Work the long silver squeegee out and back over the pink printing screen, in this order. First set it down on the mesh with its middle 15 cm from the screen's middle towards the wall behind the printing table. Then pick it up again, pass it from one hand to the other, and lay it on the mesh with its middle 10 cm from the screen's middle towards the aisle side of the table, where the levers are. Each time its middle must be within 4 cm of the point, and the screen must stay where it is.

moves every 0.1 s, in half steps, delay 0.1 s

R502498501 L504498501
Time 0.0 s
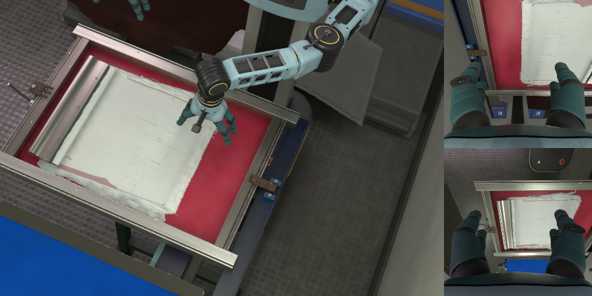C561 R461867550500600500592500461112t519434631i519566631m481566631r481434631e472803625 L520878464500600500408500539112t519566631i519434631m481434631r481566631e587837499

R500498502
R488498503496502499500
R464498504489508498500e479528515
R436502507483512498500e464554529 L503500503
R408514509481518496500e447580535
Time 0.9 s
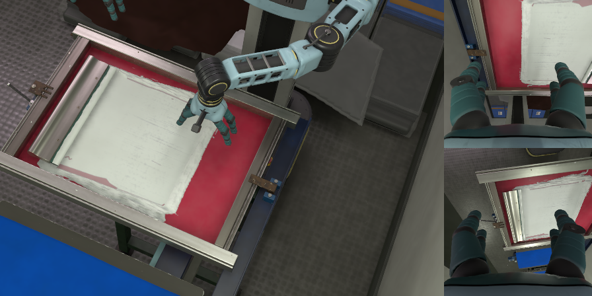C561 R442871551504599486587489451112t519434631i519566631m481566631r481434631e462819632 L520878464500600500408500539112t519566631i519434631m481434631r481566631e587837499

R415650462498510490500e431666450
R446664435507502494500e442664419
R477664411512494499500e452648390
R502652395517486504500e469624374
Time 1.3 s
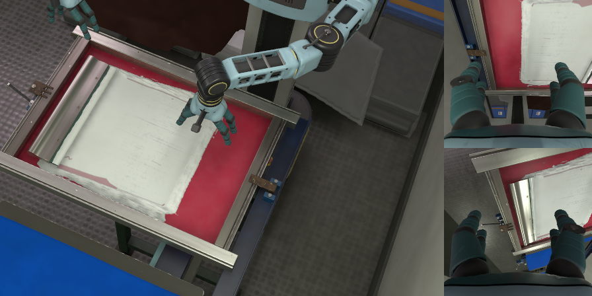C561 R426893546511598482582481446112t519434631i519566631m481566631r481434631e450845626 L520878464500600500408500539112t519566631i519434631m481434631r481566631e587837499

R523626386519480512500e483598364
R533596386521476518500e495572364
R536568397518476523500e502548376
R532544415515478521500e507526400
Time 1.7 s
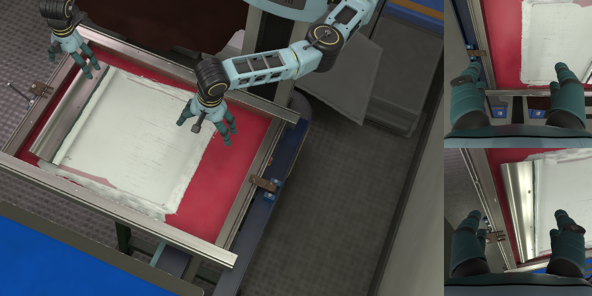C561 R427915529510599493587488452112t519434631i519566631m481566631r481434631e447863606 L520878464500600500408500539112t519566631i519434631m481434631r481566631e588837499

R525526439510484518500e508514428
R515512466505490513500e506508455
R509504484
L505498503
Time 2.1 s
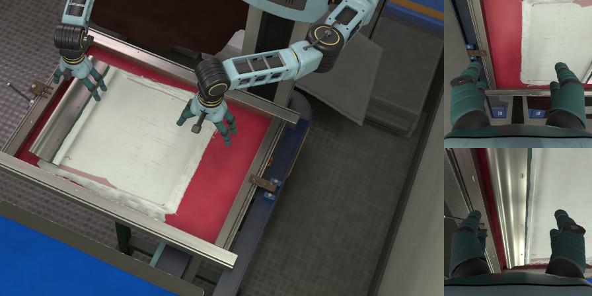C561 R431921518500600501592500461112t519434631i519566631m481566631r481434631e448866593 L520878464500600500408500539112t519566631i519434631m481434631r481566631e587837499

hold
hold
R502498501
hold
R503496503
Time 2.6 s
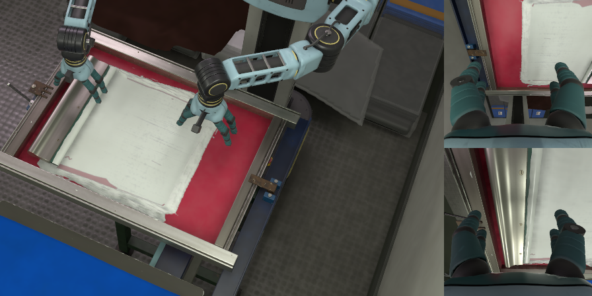C561 R431922517499600500592501461112t519434631i519566631m481566631r481434631e448866592 L520878464500600500408500539112t519566631i519434631m481434631r481566631e587837499

R505496505
hold
hold
hold
hold
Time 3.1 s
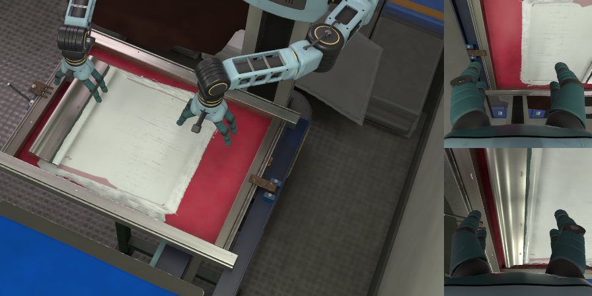C561 R432921517499600500592501461112t519434631i519566631m481566631r481434631e448866593 L520878464500600500408500539112t519566631i519434631m481434631r481566631e587837499

R504514501t500501500i500499500m500499500r500501500
R504532501
R506550501t500505501i500493502m500493502r500507502
R506554501t500501500i500499500m500499500r500501500
R506550501
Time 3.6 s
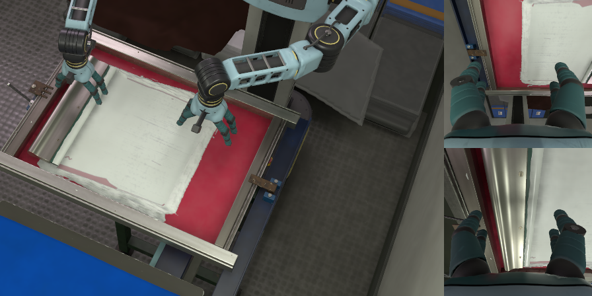C561 R432925517499600500592501461112t519436631i519564632m481564632r481436632e448868593 L520878464500600500408500539112t519566631i519434631m481434631r481566631e587837499

R506538501
R510522500500500500500
R516510496500502500500
R523500493500504500500
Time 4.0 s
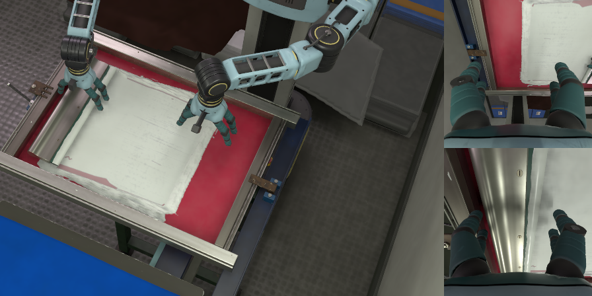C561 R433933517499600501592501462111t519436631i519564631m481564631r481436631e449870592 L520878464500600500408500539112t519566631i519434631m481434631r481566631e588837499

R528498489500506500500
R528498489
R523498493500504500500
R510498498500504500500
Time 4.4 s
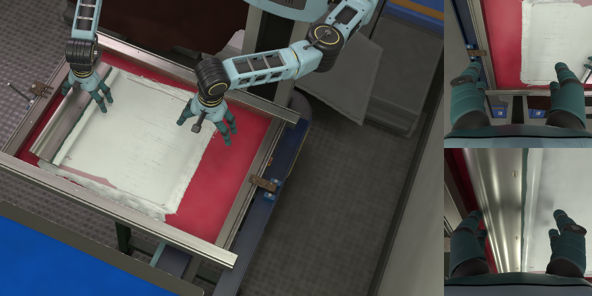C561 R436933516499600501591501459112t519435631i519564631m481564631r481435631e449870591 L520878464500600500408500539112t519566631i519434631m481434631r481566631e587837499

R497498503
R482498510t500502501r500502501
R473498515r500502501
R476498514r500501500
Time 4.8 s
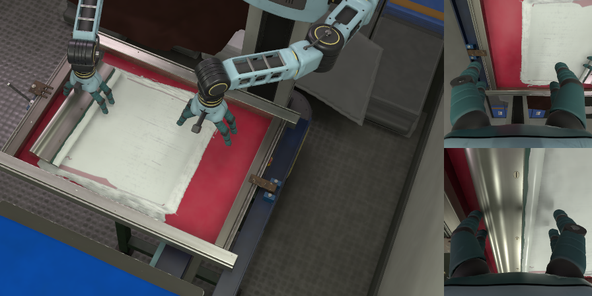C561 R436933516499600501591501458112t519436631i519564631m481564631r481435631e449871591 L520878464500600500408500539112t519566631i519434631m481434631r481566631e587837499

Rt500499500
hold
hold
hold
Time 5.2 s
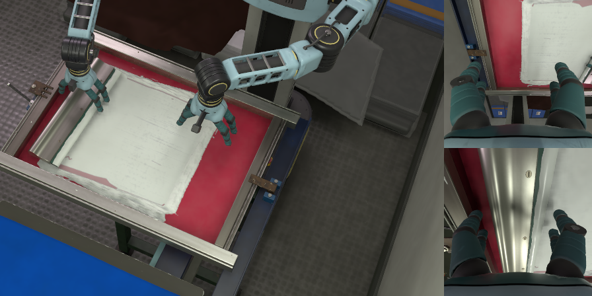C561 R433933517499600501591501458112t519435632i519564631m481564631r481436631e449870592 L520878464500600500408500539112t519566631i519434631m481434631r481566631e587837499

R502508500
R500516500
R500524500500502500500
R500526500
R500522500
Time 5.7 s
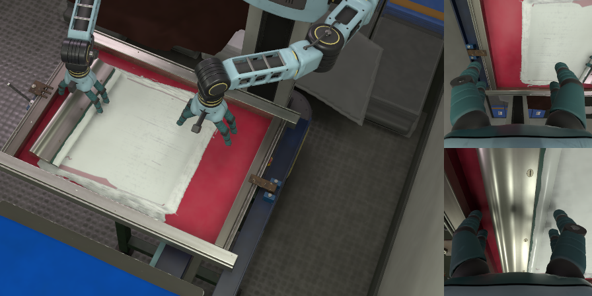C561 R433935517499600501590501457112t519435632i519564631m481564631r481436631e449871591 L520878464500600500408500539112t519566631i519434631m481434631r481566631e587837499

R500516500
R500510502
hold
hold
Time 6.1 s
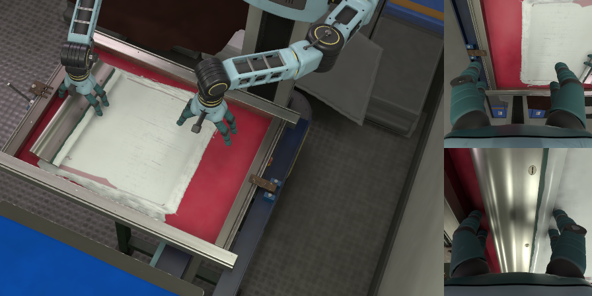C561 R432938517499600501590501457112t519435632i519564631m481564631r481436631e450872591 L520878464500600500408500539112t519566631i519434631m481434631r481566631e587837499

Rt500505500i500494500m500494500r500506500
Rt500511500i500488500m500488500r500512500
Rt500511500i500488500m500488500r500512500
Rt500511499i500488500m500487500r500512500
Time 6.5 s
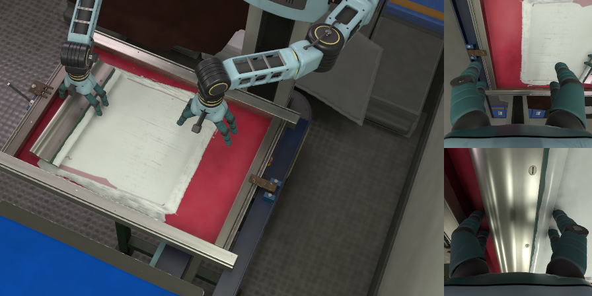C561 R432939517500600501590501457109t519438632i519563631m481563631r481439631e450872591 L520878464500600500408500539112t519566631i519434631m481434631r481566631e587837499

Rt500505500i500498501m500498501r500501500
Rt500511502i500479503m500479503r500520502
Rt500524501i500457498m500457498r500541497
R502502501500500502500t500535498i500441490m500441490r500555489
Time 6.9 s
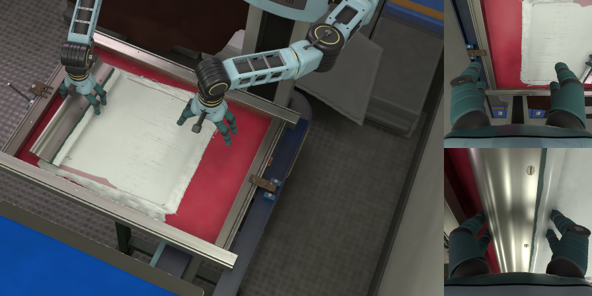C561 R432938517500600501590501457091t519448631i519556631m481556631r481448631e450872591 L520878464500600500408500539112t519566631i519434631m481434631r481566631e587837499

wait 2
Ri500443490
hold
R500502502
R502494501
R502484501
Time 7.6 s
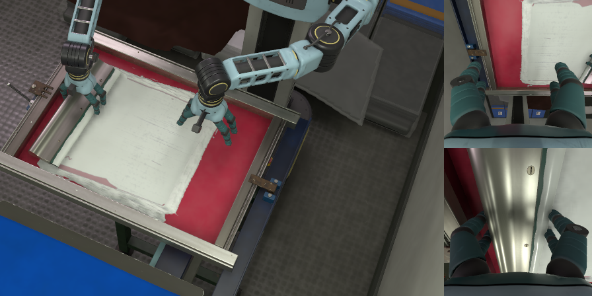C561 R432938517500600500590501457088t519450632i519554631m481554631r481450632e450872591 L520878464500600500408500539112t519566631i519434631m481434631r481566631e587837499

R504468501499500502500
R504452501
R508440500497500503500
R508436500
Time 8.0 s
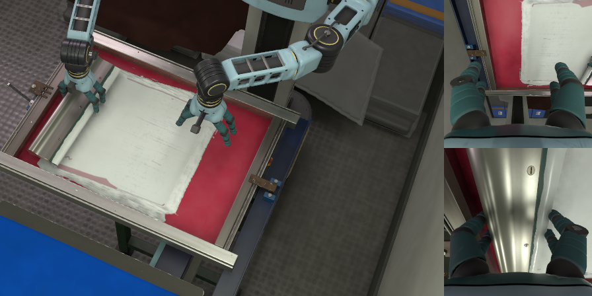C561 R432934517499600500590501457088t519450632i519554632m481554631r481450632e449871592 L520878464501600500408500539112t519566631i519434631m481434631r481566631e587837499

R508440500
R506452499
R504468499
hold
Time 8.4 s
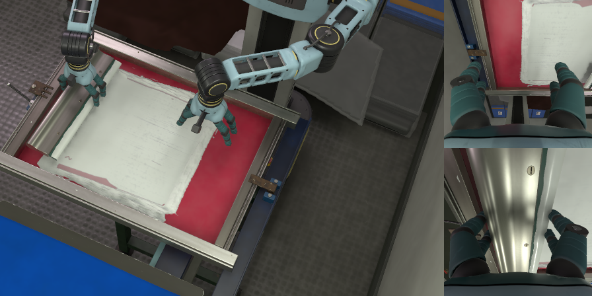C561 R433926517498600500590501457088t519450632i519554632m481554631r481450632e449868593 L520878464500600500408500539112t519566631i519434631m481434631r481566631e588837499

hold
hold
R504496501497500503500
hold
hold
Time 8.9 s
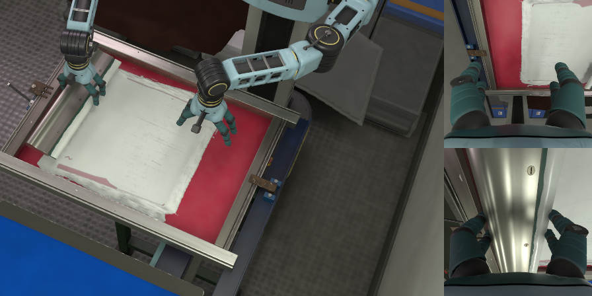C561 R433925516499600500590501457088t519450632i519554632m481554631r481450632e448868592 L520878464500600500408500539112t519566631i519434631m481434631r481566631e588837499

R503494503
hold
hold
R518494496 L518510496
R535494490 L532522488t500499501i500502501m500502501r500498501
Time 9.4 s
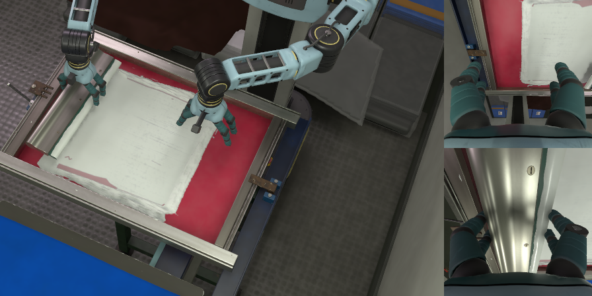C561 R433925517498600499590501457088t519450632i519554632m481554631r481450632e448868593 L520878464500600500408500539112t519566631i519434631m481434631r481566631e588837499

R563496479 L558540474t500499500i500501500m500501500r500499500
R587496469 L580556463t500499500i500501500m500501500r500498500
R608496463498498500500 L596570455t500496501i500507502m500507502r500493502
R620496458 L606578451t500500499i500500499m500500499r500500499
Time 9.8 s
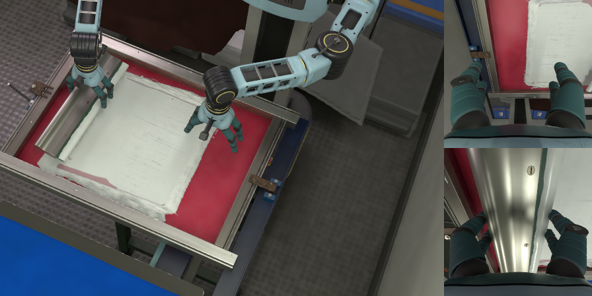C561 R439925515498600499590502457088t519450632i519554632m481554631r481450632e449869591 L525882461500600500408501540112t519565631i519435631m481435631r481565631e596839494

R627496456 L607582448t500500499i500499499m500499499r500501499
R629498456498498500500 L606580451t500501500i500499500m500499500r500501500
R629498456 L596572455i500499500m500499500r500501500
R629498456500496500500 L586562462
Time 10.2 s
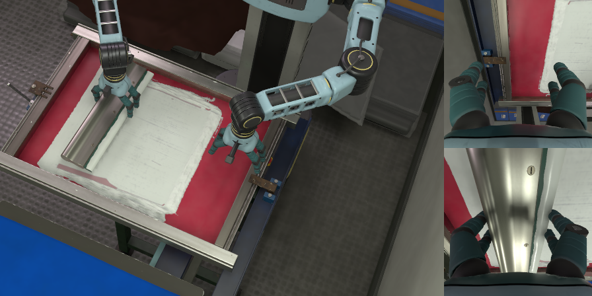C561 R460925507498600499590502457088t519450632i519554632m481554631r481450632e451872584 L543896452500600500408500540112t519564631i519436631m481436631r481564631e611846488

R629496456 L565548471
R631496455e542514423 L546532479
R629496456498498500500 L528518489
R629496454
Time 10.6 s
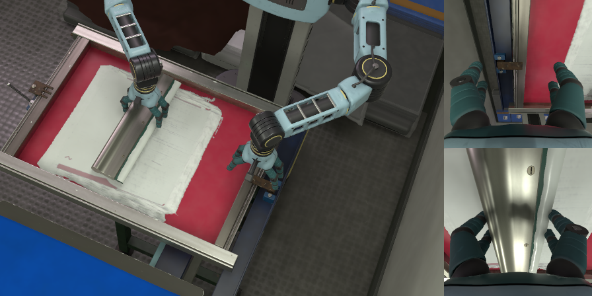C561 R481926500498600500591502458088t519450632i519554632m481554631r481450632e457876573 L554905447500600500408500540112t519564632i519436631m481436631r481564631e620850487

R627498456
R627498456498498499500
R623502457
R618508460498496500500
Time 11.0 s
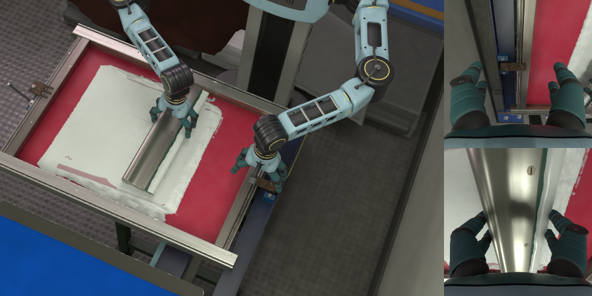C561 R501926492497600500591502459088t519450632i519554632m481554631r481450632e467878560 L556906446500600500408500540112t519564632i519436631m481436631r481564631e621850487

R601522466
R582534473496498501500
R559544482
R540546489
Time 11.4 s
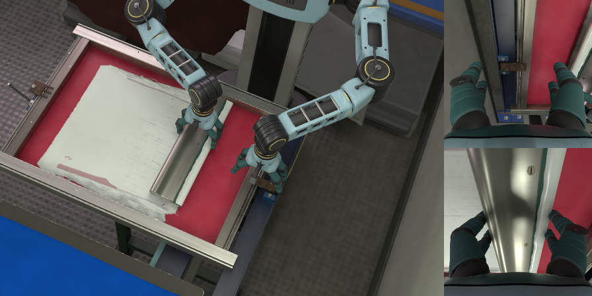C561 R518930486497600500592502460088t519450632i519554632m481554631r481450632e478879551 L556906446500600500408500539112t519564632i519436631m481436631r481564631e621850487

R523540495
R514528499
R506516501
hold
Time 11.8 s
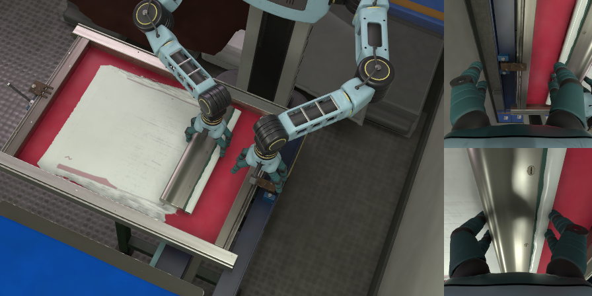C561 R524937484498600499592502460088t519450632i519554632m481554631r481450632e483882549 L556906446500600500408500540112t519564632i519436631m481436631r481564631e621850487

hold
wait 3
R499496502
L499498506
R497496503 L499496506
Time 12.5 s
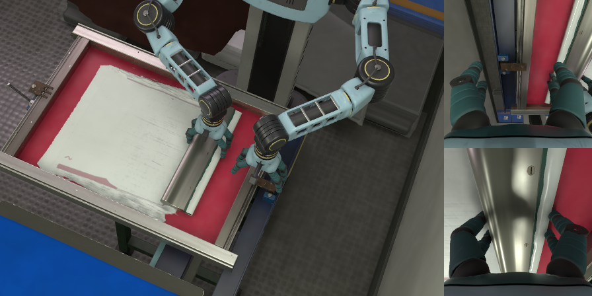C561 R524938484498600499592501460088t519450632i519554632m481554631r481450632e483882549 L556906446500600500408500539112t519564632i519436631m481436631r481564631e621850487

hold
Rm500444490
L501498504
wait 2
R501500504500500500500t500517500i500470500m500470500r500528499
Rt500501500i500501500m500501500r500501500
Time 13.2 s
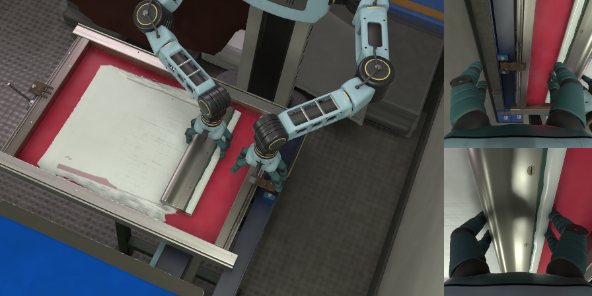C561 R524938484498600499592501460088t519450632i519554632m481554631r481450632e483882550 L556906446500600500408500540112t519564632i519436631m481436631r481564631e621850487

Rt500498500i500502500m500502500r500498500
R500498502t500496500i500504500m500504500r500496500
Rt500488500i500509500m500509500r500488500
Rt500486499i500510500m500509500r500486499
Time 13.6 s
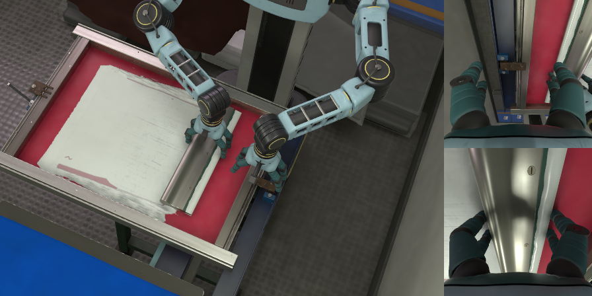C561 R524938485499600499592501460094t519447631i519558631m481558631r481447631e483882550 L556906446500600500408500540112t519564632i519436631m481436631r481564631e621850487

Rt500492500i500507500m500504500r500491500
Rt500498500i500502500r500497500
hold
hold
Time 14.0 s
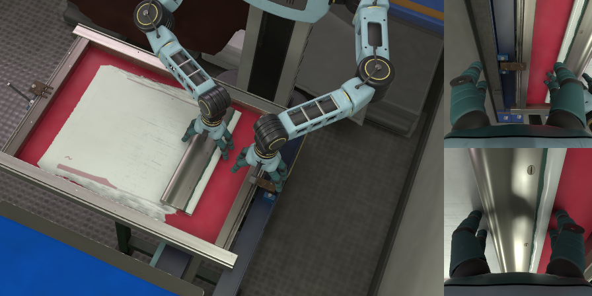C561 R524938485498600499592501460112t519436631i519567631m481564631r481435631e483882549 L556906446500600500408500539112t519564632i519436631m481436631r481564631e621850487

R500492502 L494500508
R500482502i500499500 L478506513500500502500
R500462502 L453512525
R499444504i500498500 L425520538
R498422509500498500500 L401528550
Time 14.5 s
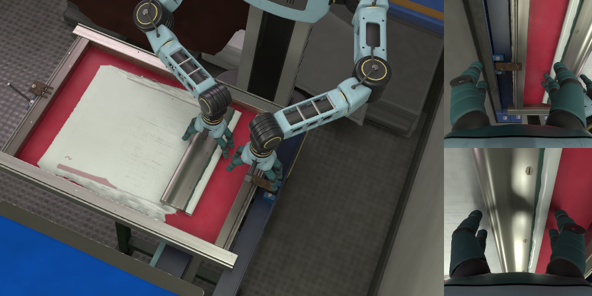C561 R524935485498600499592501460112t519436631i519566631m481564631r481435631e483881549 L552907448500600501408499539112t519564632i519436631m481436631r481564631e619851487

R494404518 L386532557
R488402536502492501500 L379538561
R481410558503488503500 L379542561499500502500
R476428571505486503500 L388548557
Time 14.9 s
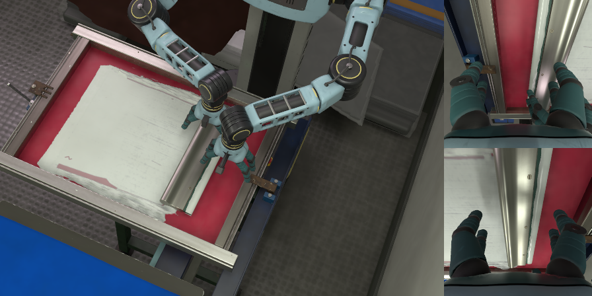C561 R523921488498600499593501462112t519436631i519564631m481564631r481436631e479877549 L534913456500600501408500539112t519564632i519436631m481436631r481564631e605853490

R476446575505486503500e449472528 L403548549
R479464567505488503500e454468525 L427546538
R485476551505490503500e460466522 L449538526
R492486535504492501500e475476514 L471528517
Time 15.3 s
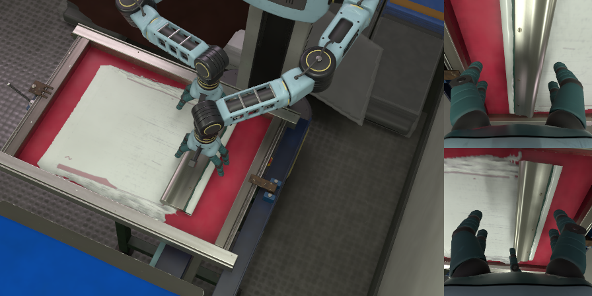C561 R519912498496600499595504469112t519436631i519564631m481564631r481436631e471873553 L518921463499600501408499539112t519564632i519436631m481436631r481564631e588857497

R496492519
hold
hold
hold
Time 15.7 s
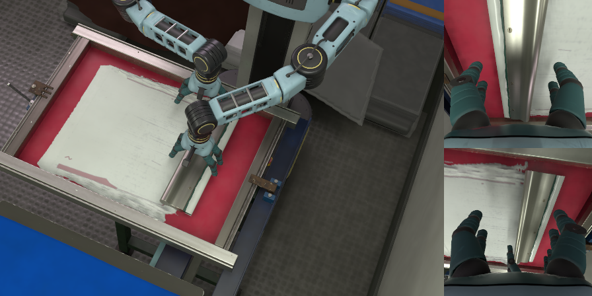C561 R518911502496600501596504472112t519436631i519564631m481564631r481436631e468870555 L515924464499600500408499540112t519564632i519436631m481436631r481564631e583859500

hold
L503498503
hold
R504498499
L504498501
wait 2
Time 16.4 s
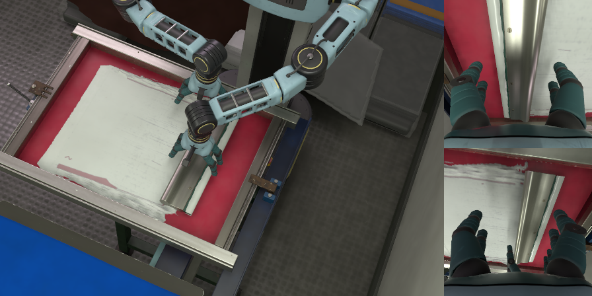C561 R518911501496600501596504472112t519436631i519564631m481564631r481436631e468870555 L515924464499600500408499540112t519564632i519436631m481436631r481564631e584859500

hold
L505514503
L504530501
L504548501
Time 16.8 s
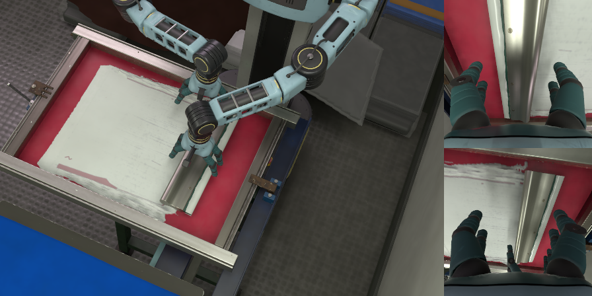C561 R518911501496600501596504472112t519436631i519564631m481564631r481436631e468870555 L515924464499600500408499540112t519564632i519436631m481436631r481564631e584859500

L504558499
L502558501500500500500
L504554501
L502540501
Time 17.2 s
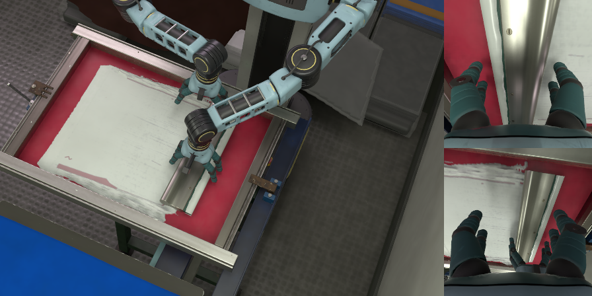C561 R518911501496600501596504472112t519436631i519564631m481564631r481436631e468870555 L516933464499600501408499539112t519564632i519436631m481436631r481564631e581863503

L504530501
hold
L505508503
hold
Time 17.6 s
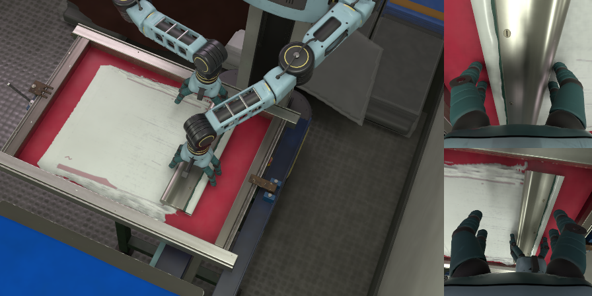C561 R518911501496600501596504472112t519436631i519564631m481564631r481436631e468870555 L515938463499600501408499539112t519564632i519436631m481436631r481564631e577866507

Lt500495500i500506500m500506500r500495500
Lt500489500i500512500m500512500r500489500
Li500512500m500512500r500489500
Lt500489499i500513500m500513500r500489499
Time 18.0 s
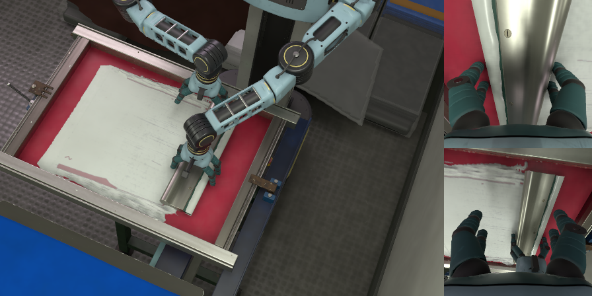C561 R518911501496600501596504472112t519436631i519564631m481564631r481436631e468870555 L516938463499600500408499539101t519558632i519441631m481441631r481558631e577866507

L503502503t500499500i500505501m500505501r500499500
Lt500489502i500520503m500520503r500481502
Lt500475501i500542499m500542499r500460499
Lt500464498i500557491m500557491r500445491
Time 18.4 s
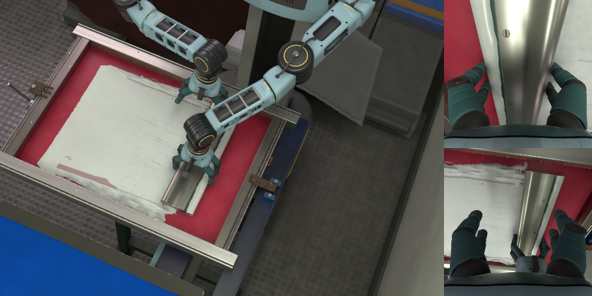C561 R518911501496600501596504472112t519436631i519564631m481564631r481436631e468870555 L516938463500600500408500539090t519553632i519446631m481446631r481552632e577866507

Lm500556490r500446490
Li500556490m500556490
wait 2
L503502503
L503494503
L503482503
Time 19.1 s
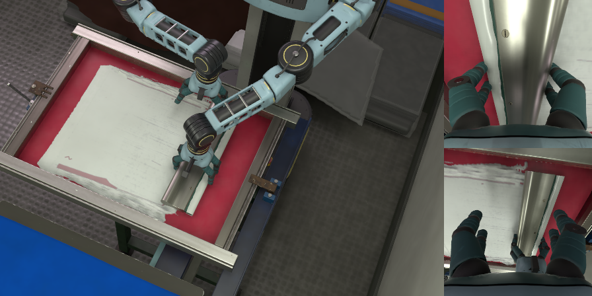C561 R518911501496600501596504472112t519436631i519564631m481564631r481436631e468870555 L516938463500600500408499539088t519550632i519446631m481446631r481550632e577866507

L503462503
L503442505500498502500
L500426516500496502500
L492416528502492501500
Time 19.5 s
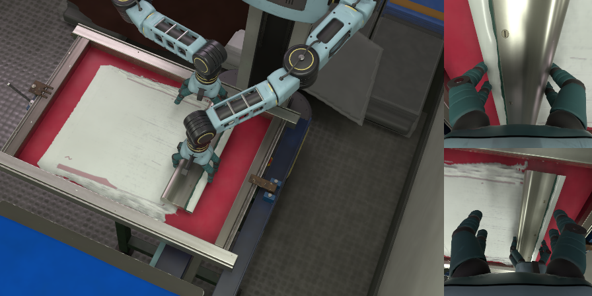C561 R518911501496600501596504472112t519436631i519564631m481564631r481436631e468870555 L515933463499600500408499539087t519550632i519446631m481446631r481550632e580864504

L484428545502486500500
L478444556502484500500
L478466554502484500500
L484480545502486500500
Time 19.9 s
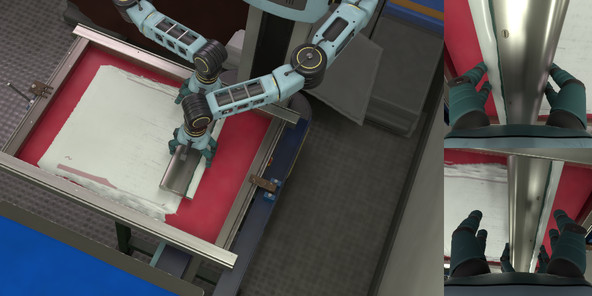C561 R518911501496600501596504472112t519436631i519564631m481564631r481436631e468870555 L512923470499600500405499532087t519550632i519446631m481446631r481550632e583859500

L492488528
L497494515
hold
L503496503
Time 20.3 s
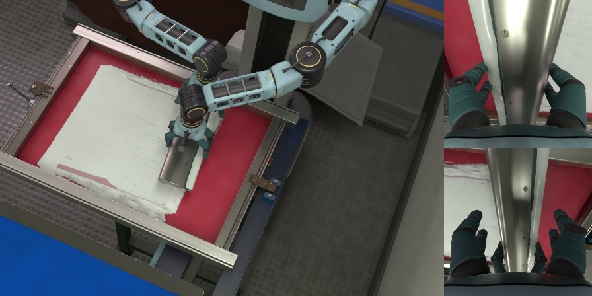C561 R518911501496600501596504472112t519436631i519564631m481564631r481436631e468870555 L510922474499600500404499527087t519550632i519446631m481446631r481550632e582858501

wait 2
L505494503504500501500
R503502503
R503510503
R503522503498500500500 L503496503502500500500
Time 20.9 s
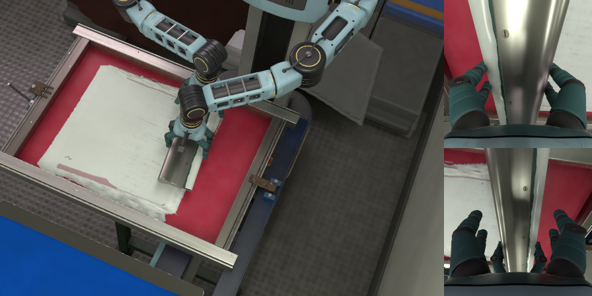C561 R518911501496600501596504472112t519436631i519564631m481564631r481436631e468870555 L510922474499600501404498528087t519550632i519446631m481446631r481550632e582858501

R503538503
R501548506496500501500
R501550506
R501544506496498501500
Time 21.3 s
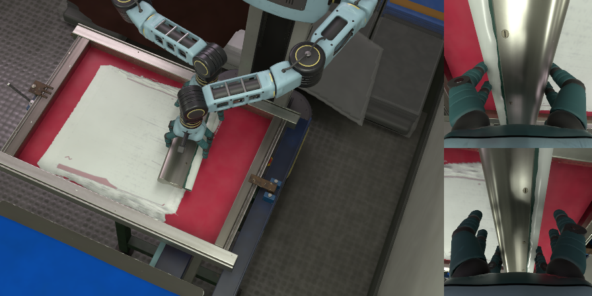C561 R518915502496600501596504472112t519436631i519564631m481564631r481436631e468872556 L510922474499600501404499528087t519550632i519446631m481446631r481550632e582858501

R503536503
R503526503
R502514501498500500500
R503506503
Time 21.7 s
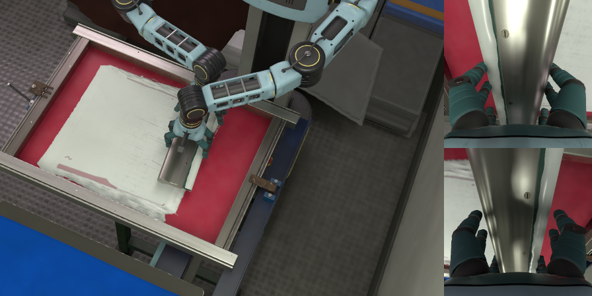C561 R518922502496600499596504473112t519436631i519564631m481564631r481436631e468875557 L510922474499600501404499528087t519550632i519446631m481446631r481550632e582858501

hold
Rt500505500i500494500m500494500r500505500
Rt500511500i500488500m500488500r500511500
Rt500511500i500489500m500489500r500511500
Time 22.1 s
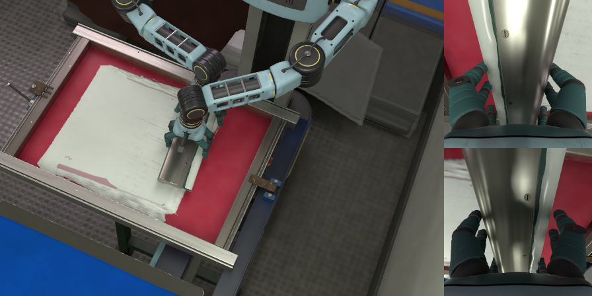C561 R518923502496600498596504473112t519436631i519564631m481564631r481436631e468875558 L510922474499600501404499528087t519550632i519446631m481446631r481550632e582858501

Rt500511499i500489499m500489499r500510499
Rt500499500i500499500m500499500r500503500
Rt500512502i500480502m500480502r500518502
Rt500526501i500459498m500459498r500539499
